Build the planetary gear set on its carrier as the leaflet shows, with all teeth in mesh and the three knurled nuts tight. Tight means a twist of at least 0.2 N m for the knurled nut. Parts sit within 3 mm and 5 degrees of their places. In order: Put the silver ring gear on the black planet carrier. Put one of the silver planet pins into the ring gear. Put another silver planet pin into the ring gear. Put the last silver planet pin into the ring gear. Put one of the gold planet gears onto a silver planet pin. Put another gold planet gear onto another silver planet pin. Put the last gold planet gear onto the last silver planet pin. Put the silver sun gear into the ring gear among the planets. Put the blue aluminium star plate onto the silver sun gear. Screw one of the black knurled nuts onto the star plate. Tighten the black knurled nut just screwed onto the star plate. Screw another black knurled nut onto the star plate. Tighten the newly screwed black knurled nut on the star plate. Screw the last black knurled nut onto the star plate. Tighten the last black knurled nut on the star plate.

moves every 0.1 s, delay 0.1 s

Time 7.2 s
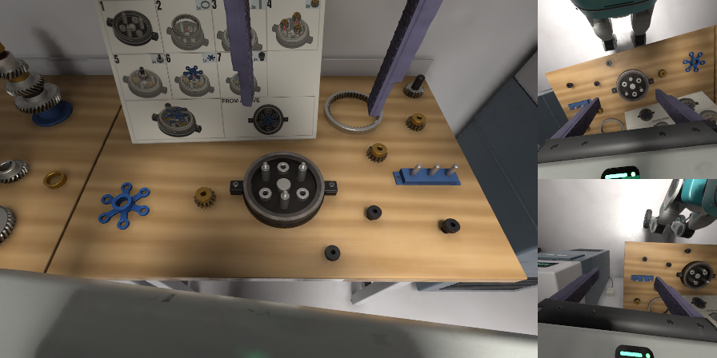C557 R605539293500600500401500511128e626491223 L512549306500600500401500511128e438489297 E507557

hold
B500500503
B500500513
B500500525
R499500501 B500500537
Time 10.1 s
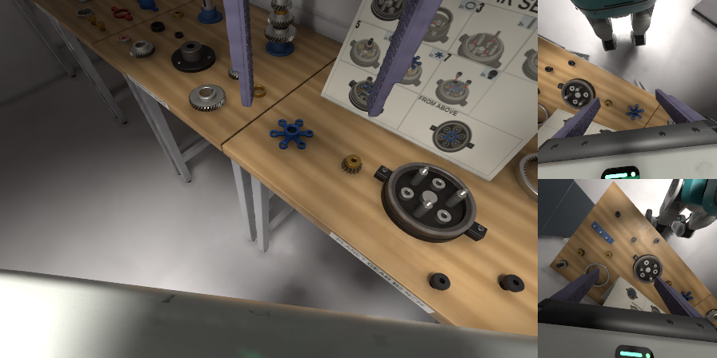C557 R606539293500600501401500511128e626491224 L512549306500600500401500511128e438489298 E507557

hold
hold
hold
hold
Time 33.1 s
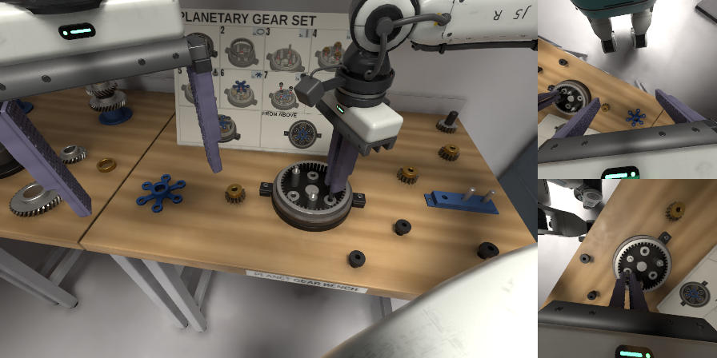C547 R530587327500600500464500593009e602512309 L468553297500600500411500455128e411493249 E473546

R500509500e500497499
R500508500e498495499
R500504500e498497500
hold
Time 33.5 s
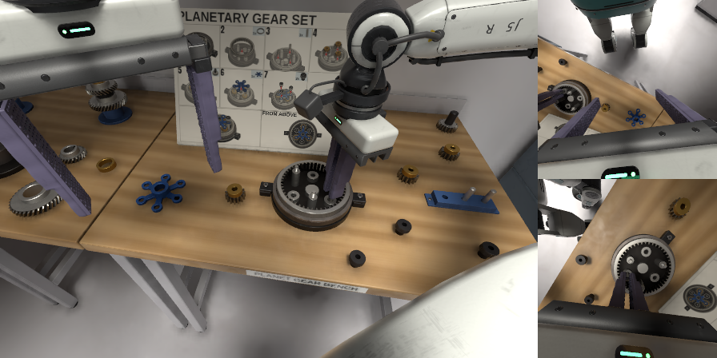C547 R530591327500600500464500593009e602512309 L468553297500600500411500455128e411493249 E473546

hold
hold
R500502500500500500515
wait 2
R500501500
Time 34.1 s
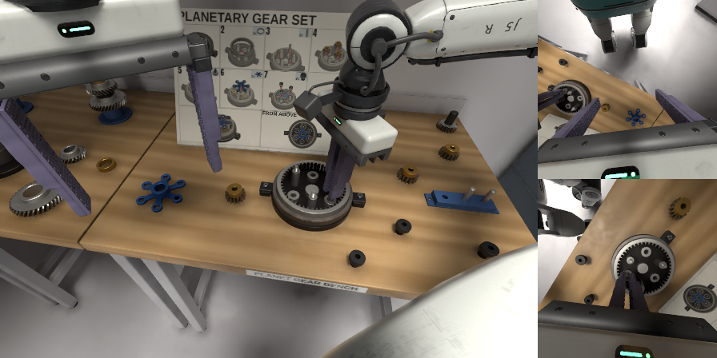C547 R530591327500600500464500593015e602511309 L468553297500600500411500455128e411493249 E473546

hold
hold
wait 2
R502487500
R508475500
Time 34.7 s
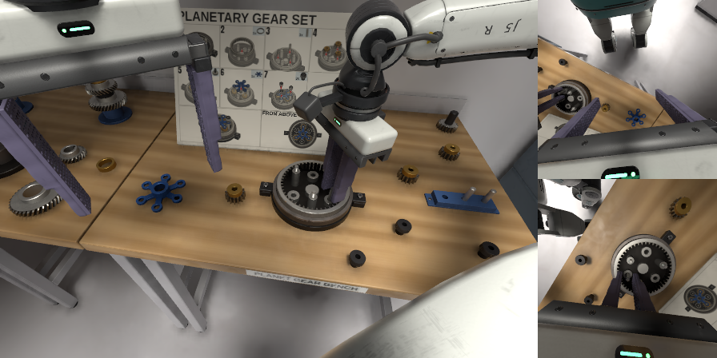C547 R530591327500600500464500593024e602511309 L468553297500600500411500455128e411493249 E473546

R526479501
R545490502500500500503
R554496502
R555498502
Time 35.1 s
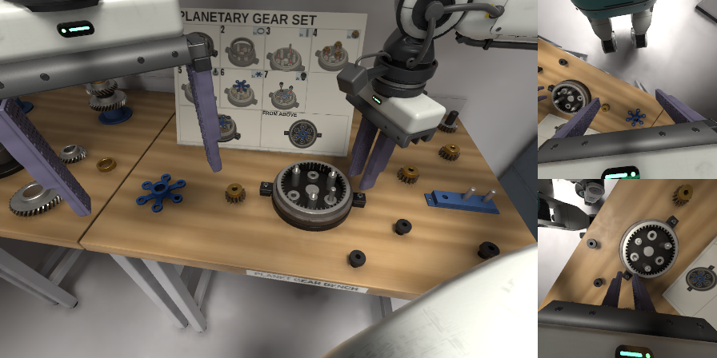C547 R544583328499600501464499593024e612516302 L468553297500600500411500455128e411493249 E473546

R555500502
R556502502
R556502502e513545472
R555503501e510532471
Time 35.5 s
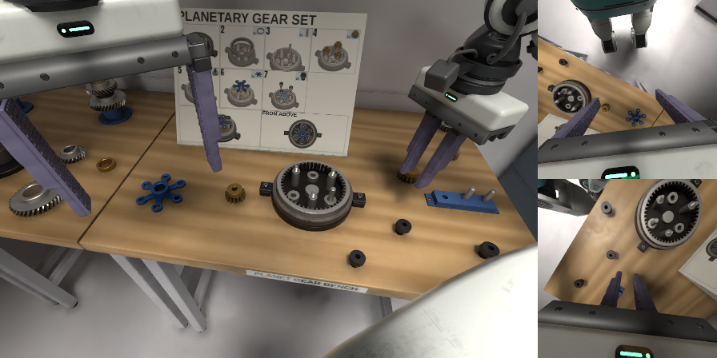C547 R568583329498600501464499593027e625539288 L468553297500600500411500455128e411493249 E473546

R553504501e510518470
R551505501e509506472
R544506502e507503477
R535508502e504504483
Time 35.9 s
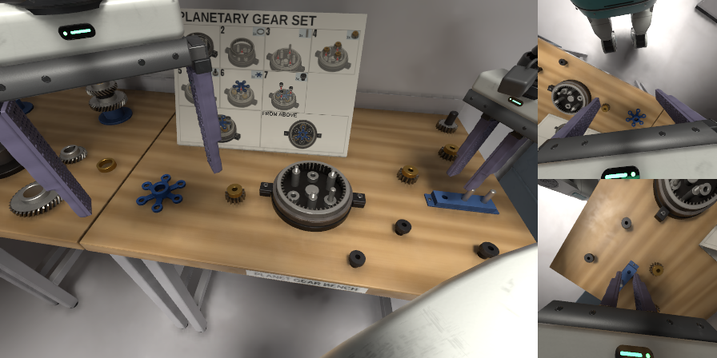C547 R590585329498600500464499593027e629550275 L468553297500600500411500455128e411493249 E473546

R520506501
R508502500
hold
hold
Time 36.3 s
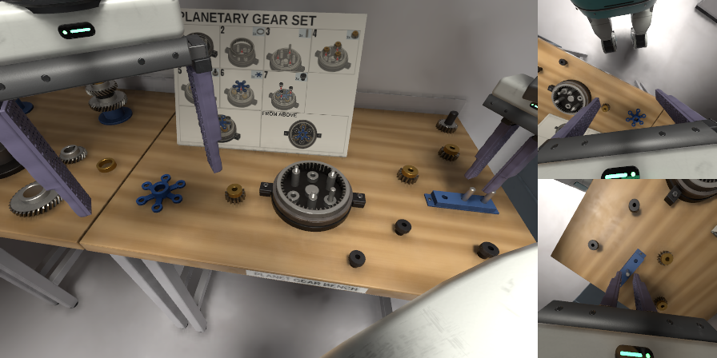C547 R597587330499600500464499593027e630551270 L468553297500600500411500455128e411493249 E473546

R499508501
R499515501
R500516500
R500514500
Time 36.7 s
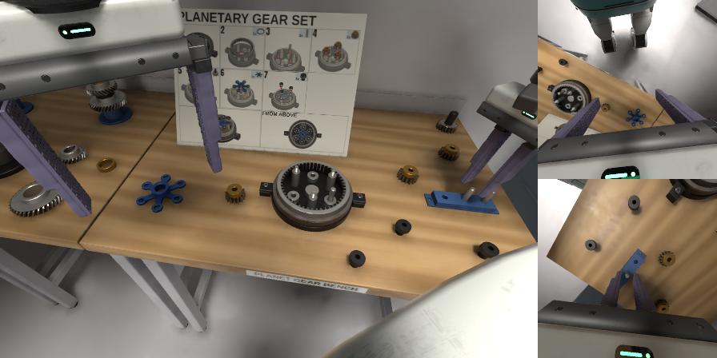C547 R597591330500600500464500593027e630552269 L468553297500600500411500455128e411493249 E473546

R500508500
hold
hold
R499500500500500500473
hold
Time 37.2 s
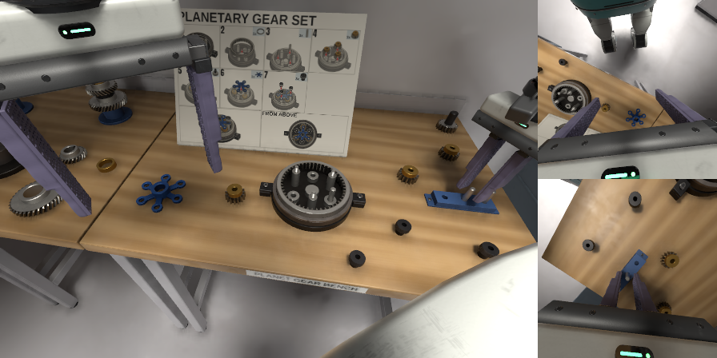C547 R597594330500600500464500593027e630553268 L468553297500600500411500455128e411493249 E473546

hold
hold
hold
hold
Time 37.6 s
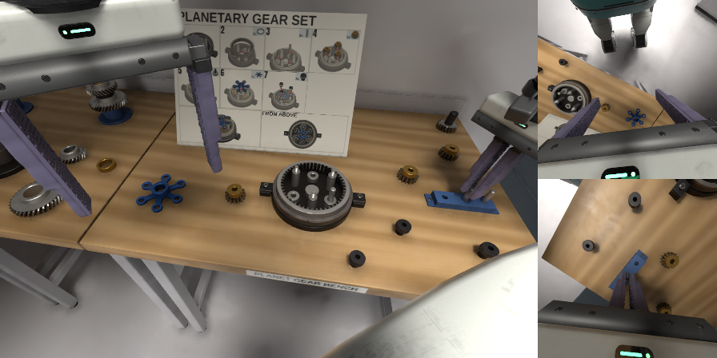C547 R597594330500600500464500593009e630553268 L468553297500600500411500455128e411493249 E473546

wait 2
R500494500
R500488500
R500483500
R497480501
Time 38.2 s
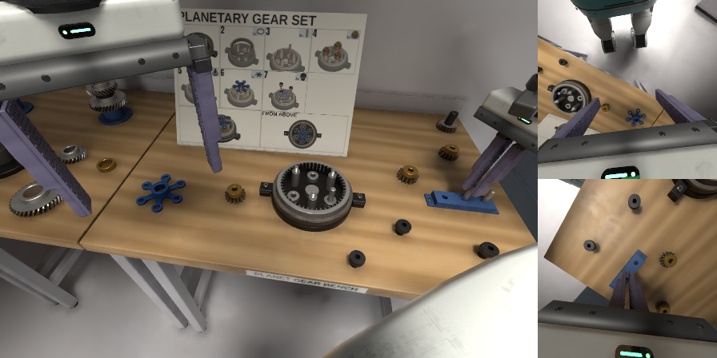C547 R597591330500600500464500593009e630552269 L468553297500600500411500455128e411493249 E473546

R482477504
R465476507
R453480509
R448487510
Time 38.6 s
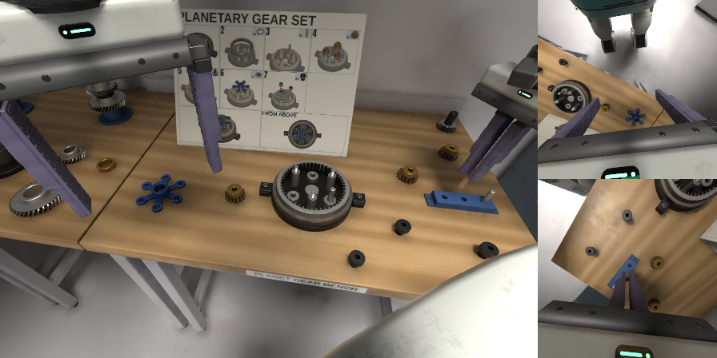C547 R589581332500600500464500593009e629547277 L468553297500600500411500455128e411493249 E473546

R447493510
R446495511
R446497511
R446499511e474461529
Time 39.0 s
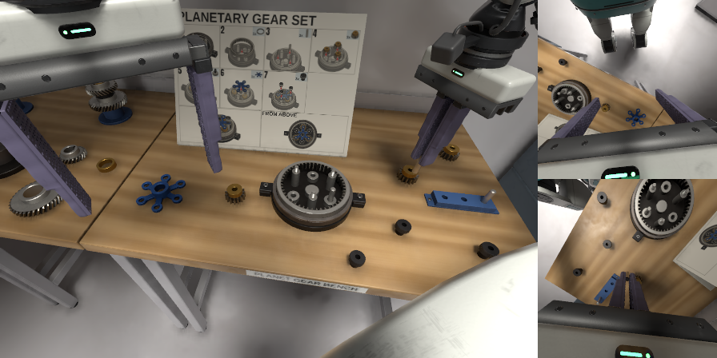C547 R566577336501600500464500593009e622532292 L468553297500600500411500455128e411493249 E473546

R446501511e469461528
R447501511e465467527
R446505510
R449508510e459474522
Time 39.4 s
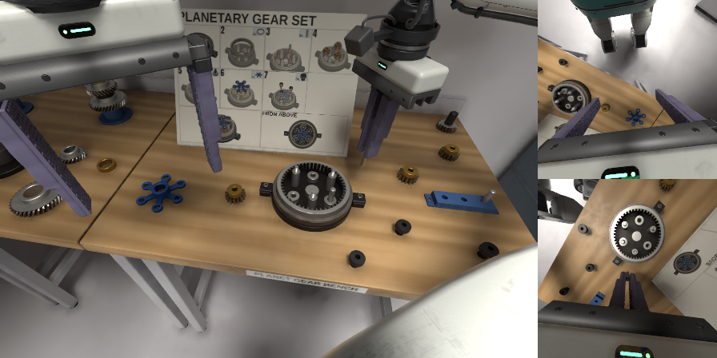C547 R542577340501600500464501593009e608516306 L468553297500600500411500455128e411493249 E473546

R459512509e466481516
R472513507e475489511
R486509504e488494505
hold
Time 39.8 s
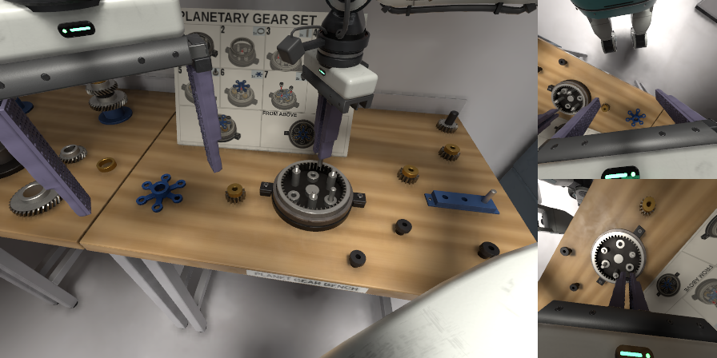C547 R525582344501600500464500593009e592507314 L468553297500600500411500455128e411493249 E473546

R500501500
hold
R500501500
R500504500
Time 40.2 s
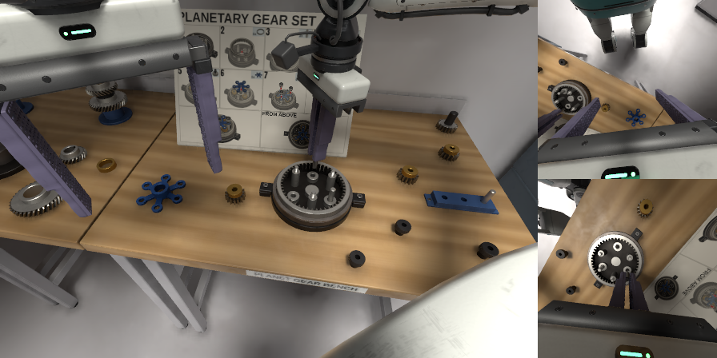C547 R523583344500600500464500593009e592506314 L468553297500600500411500455128e411493249 E473546

R500509499
R500512499
R500513500e498500501
R500512500e497497500
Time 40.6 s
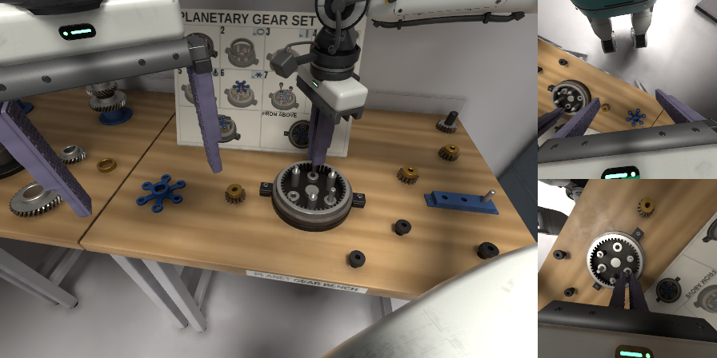C547 R523586344500600500464500593009e592507314 L468553297500600500411500455128e411493249 E473546

R500509500e497497500
R500508500
R500508500
R500505499
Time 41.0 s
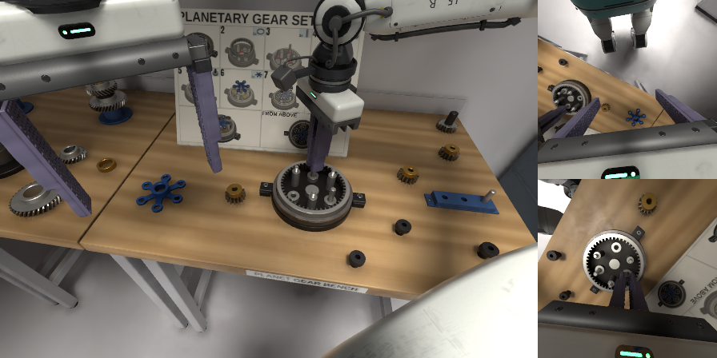C547 R523591344500600500464500593009e590506315 L468553297500600500411500455128e411493249 E473546

hold
hold
R501503500499500500515
hold
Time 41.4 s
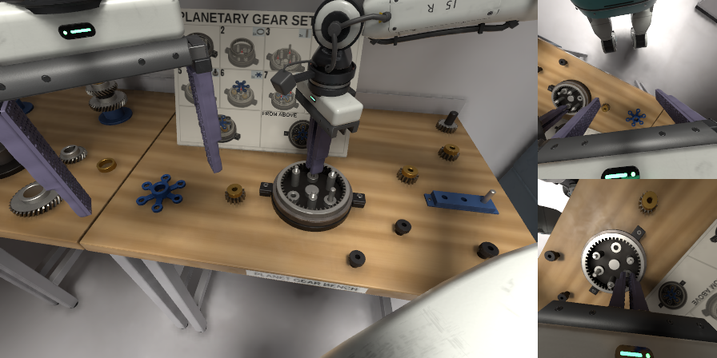C547 R523591344500600501464499593009e590506315 L468553297500600500411500455128e411493249 E473546

hold
hold
R500502500
hold
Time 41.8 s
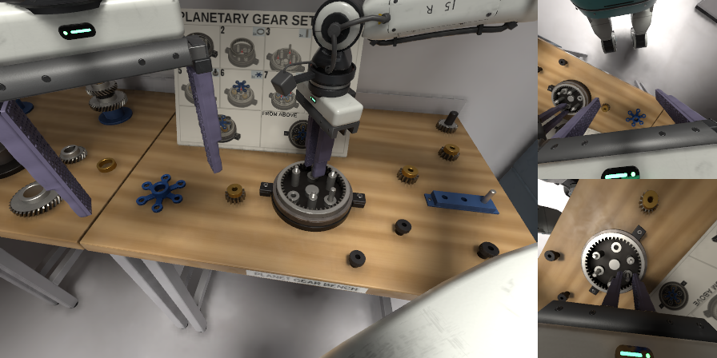C547 R523592344500600500464500593024e590507315 L468553297500600500411500455128e411493249 E473546

hold
hold
R500487500
R504475499
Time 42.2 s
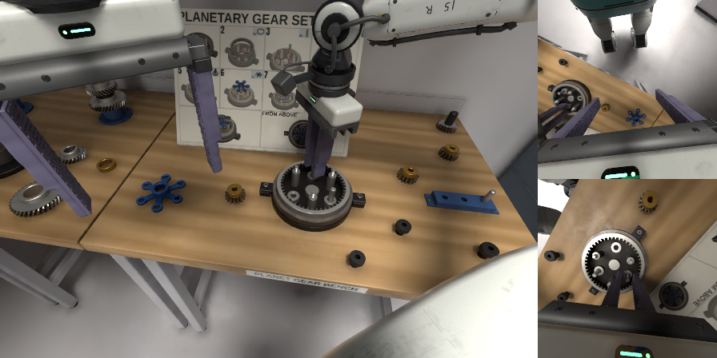C547 R523592344500600500464500593024e590507315 L468553297500600500411500455128e411493249 E473546

R520475496
R538483493500500500503
R548490491
R551495490
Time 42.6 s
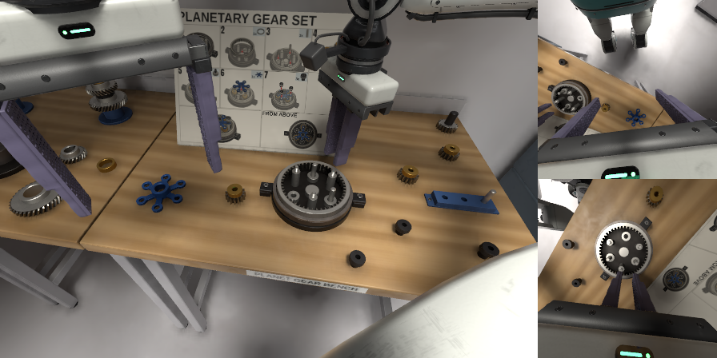C547 R535582342499600501464499593024e599506309 L468553297500600500411500455128e411493249 E473546

R551499490
R551501491
R551501491
R551502490
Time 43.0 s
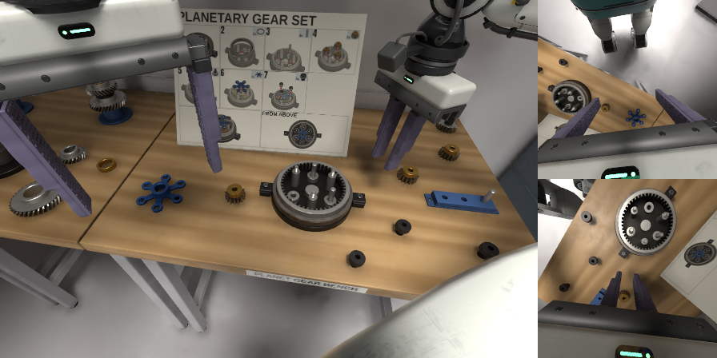C547 R557581338499600501464499593027e617521297 L468553297500600500411500455128e411493249 E473546

R552503490
R550504490e510548476
R542504492e509525476
R534504494e509506478
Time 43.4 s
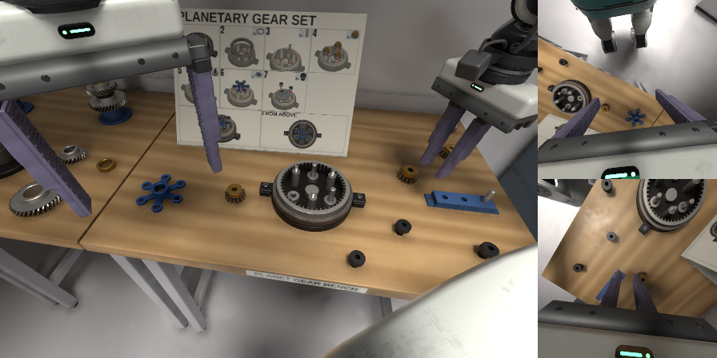C547 R578582334498600501464499593027e625546285 L468553297500600500411500455128e411493249 E473546

R530503495e508500480
R533503494e507501479
R542505492e508505472
R543507492e507505472
